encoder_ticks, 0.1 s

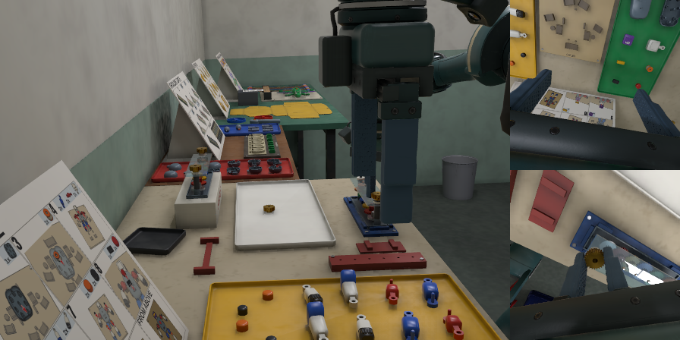R joints 36 77 -49 139 -106 90 13, 285 -282 84, 0 0 -100, 71 -71 0, 23. L joints -25 124 31 97 121 -88 23, 426 376 305, 0 0 -100, 0 100 0, 110. Torso joints 382. Base. Camera 514 790 429, 2 -97 -26, -100 -1 -4
2461,2925,1488,3635,842,3070,2200,23,1763,3464,2402,3157,3422,1052,2315,110,382,0,0,2048

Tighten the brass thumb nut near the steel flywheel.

2449,2922,1501,3635,840,3074,2427,16,1763,3464,2402,3157,3422,1052,2315,110,382,0,0,2048
